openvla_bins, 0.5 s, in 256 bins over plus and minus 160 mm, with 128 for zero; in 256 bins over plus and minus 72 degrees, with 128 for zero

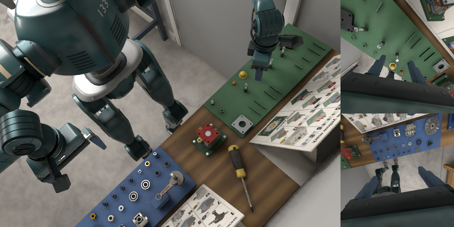R -207 115 655, 20 40 89, -72 68 -14, 110. L 293 -146 902, 20 40 89, -33 89 -33, 63. Base. Camera 888, -20 -40 -89

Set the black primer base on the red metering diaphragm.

128 128 128 128 128 128 255 174 78 147 115 100 67 145 128 128 128
